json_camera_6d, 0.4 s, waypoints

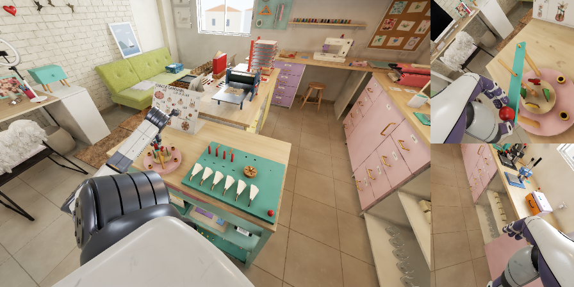R 446 151 276, 0 74 67, 93 -25 28, 96, tips 15 -12 123, 21 106 124, 4 106 125, -13 107 122, -28 104 102. L -290 6 764, 0 74 67, 81 39 -43, 26, tips 15 -26 124, 24 -68 125, 6 -68 125, -10 -41 66, -21 -39 59. Head 51 42. Camera 720, 0 -74 -67
{"right": {"position": [0.446, 0.151, 0.276], "rotation": [-0.376, -0.621, 0.688, 0.927, -0.254, 0.277], "gripper": 0.096, "thumb": [0.015, -0.012, 0.123], "index": [0.021, 0.106, 0.124], "middle": [0.004, 0.106, 0.125], "ring": [-0.013, 0.107, 0.122], "little": [-0.028, 0.104, 0.102]}, "left": {"position": [-0.290, 0.006, 0.764], "rotation": [0.586, -0.541, 0.603, 0.810, 0.393, -0.434], "gripper": 0.026, "thumb": [0.015, -0.026, 0.124], "index": [0.024, -0.068, 0.125], "middle": [0.006, -0.068, 0.125], "ring": [-0.010, -0.041, 0.066], "little": [-0.021, -0.039, 0.059]}, "head": [0.886, 0.733]}

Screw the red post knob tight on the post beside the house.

{"right": {"position": [0.446, 0.151, 0.276], "rotation": [-0.384, -0.619, 0.685, 0.923, -0.260, 0.283], "gripper": 0.096, "thumb": [0.015, -0.012, 0.123], "index": [0.021, 0.106, 0.124], "middle": [0.004, 0.106, 0.125], "ring": [-0.013, 0.107, 0.122], "little": [-0.028, 0.104, 0.102]}, "left": {"position": [-0.290, 0.005, 0.763], "rotation": [0.783, -0.420, 0.460, 0.623, 0.520, -0.585], "gripper": 0.005, "thumb": [0.015, -0.034, 0.123], "index": [0.024, -0.061, 0.124], "middle": [0.006, -0.063, 0.124], "ring": [-0.010, -0.041, 0.065], "little": [-0.022, -0.039, 0.060]}, "head": [0.870, 0.734]}
